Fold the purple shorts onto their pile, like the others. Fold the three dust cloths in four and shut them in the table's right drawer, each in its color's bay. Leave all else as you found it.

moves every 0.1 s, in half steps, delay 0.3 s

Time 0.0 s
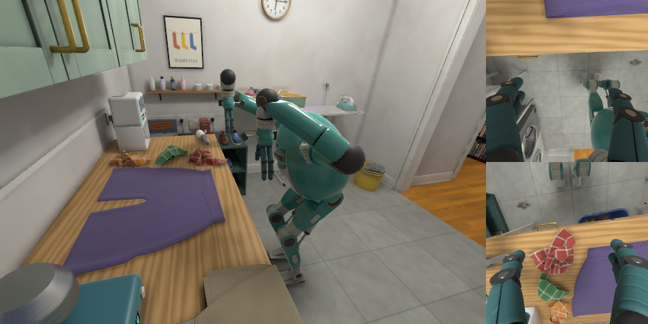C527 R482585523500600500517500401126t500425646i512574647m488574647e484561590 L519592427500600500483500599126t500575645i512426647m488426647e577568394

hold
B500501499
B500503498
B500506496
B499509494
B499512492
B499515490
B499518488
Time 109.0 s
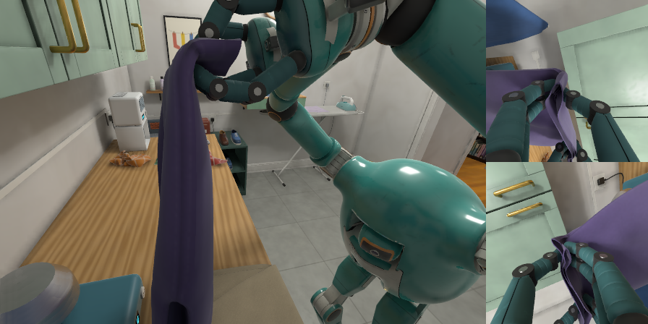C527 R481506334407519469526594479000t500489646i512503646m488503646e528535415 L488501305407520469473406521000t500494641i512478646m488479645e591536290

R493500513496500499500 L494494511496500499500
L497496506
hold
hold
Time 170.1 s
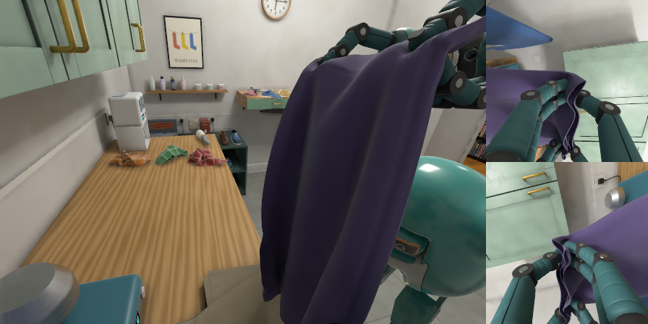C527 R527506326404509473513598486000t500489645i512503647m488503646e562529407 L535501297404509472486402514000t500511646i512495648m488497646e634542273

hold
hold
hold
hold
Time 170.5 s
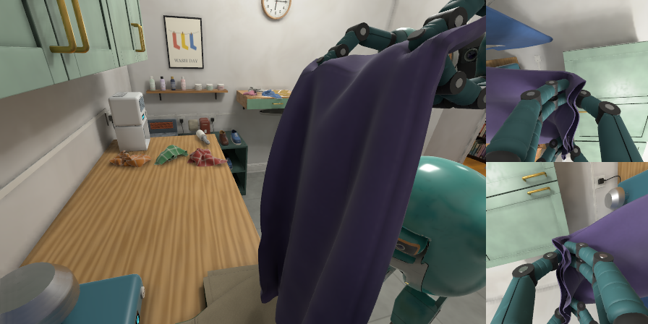C527 R527506326404509473513598486000t500489645i512503647m488503646e562529407 L535501297404509472486402514000t500511646i512495648m488497646e634542273

hold
hold
hold
hold
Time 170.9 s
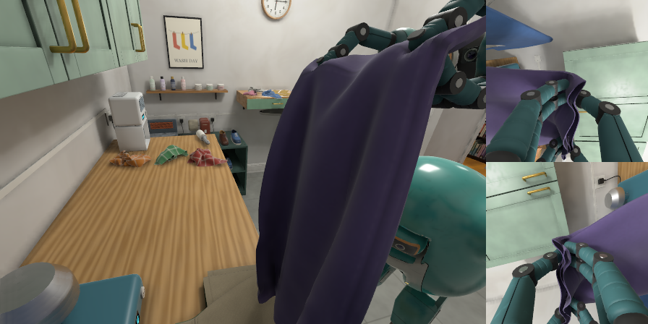C527 R527506326404509473513598486000t500489645i512503647m488503646e562529407 L535501297404509473486402514000t500511646i512495648m488497646e634542273

hold
hold
hold
hold
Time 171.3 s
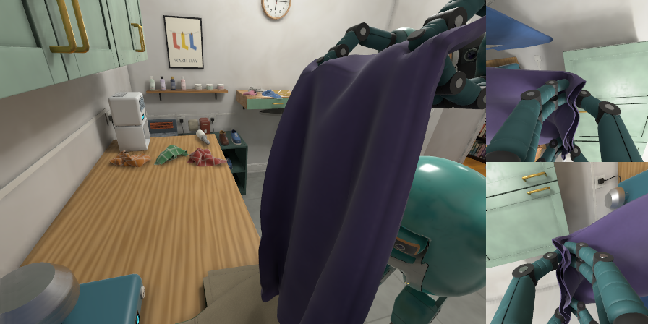C527 R527506326404509473513598486000t500489645i512503647m488503646e562529407 L535501297404509473486402514000t500511646i512495648m488497646e634542273

hold
hold
hold
hold
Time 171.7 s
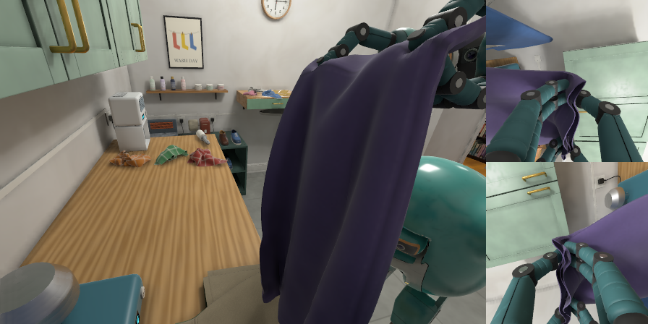C527 R527506326404509473513598486000t500489645i512503647m488503646e562529407 L535501297404509473486402514000t500511646i512495648m488497646e634542273

hold
hold
hold
hold
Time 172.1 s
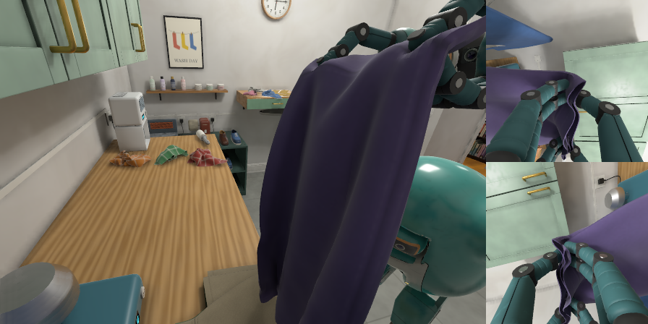C527 R527506326404509473513598486000t500489645i512503647m488503646e562529407 L535501297404509473486402514000t500511646i512495648m488497646e634542273

hold
hold
hold
hold
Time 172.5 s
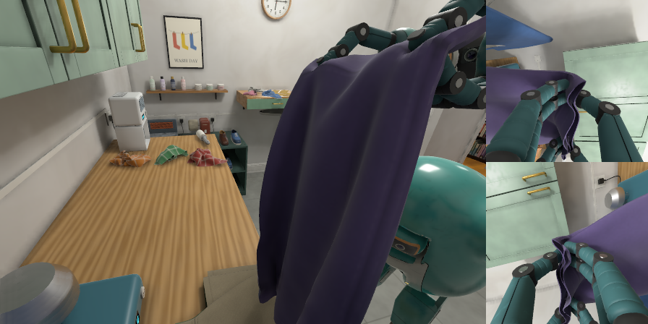C527 R527506326404509473513598486000t500489645i512503647m488503646e562529407 L535501297404509473486402514000t500511646i512495648m488497646e634542273

hold
hold
hold
hold
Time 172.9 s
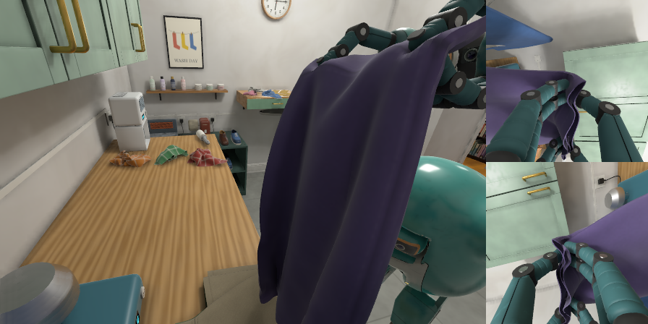C527 R527506326404509473513598486000t500489645i512503647m488503646e562529407 L535501297404509473486402514000t500511646i512495648m488497646e634542273

hold
hold
hold
hold
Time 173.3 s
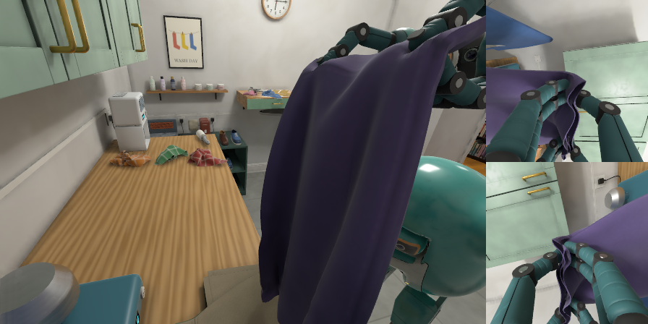C527 R527506326404509473513598486000t500489645i512503647m488503646e562529407 L535501297404509473486402514000t500511646i512495648m488497646e634542273

hold
hold
hold
hold
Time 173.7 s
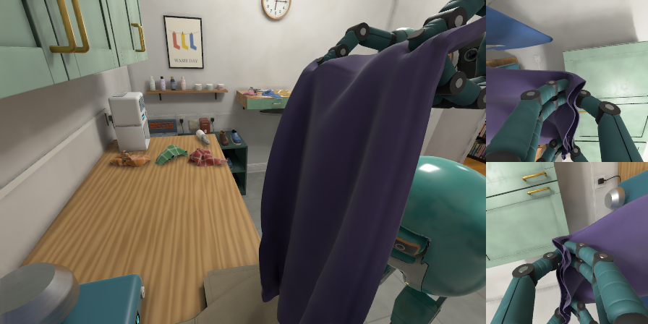C527 R527506326404509473513598486000t500489645i512503647m488503646e562529407 L535501297404509473486402514000t500511646i512495648m488497646e634542273

hold
hold
hold
hold
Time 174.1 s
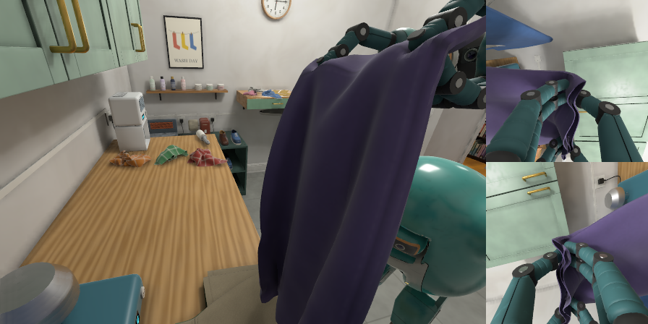C527 R527506326404509473513598486000t500489645i512503647m488503646e562529407 L535501297404509473486402514000t500511646i512495648m488497646e634542273

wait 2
B500498499
B501495498
B502492498
R497500504 B503488497
B503484495
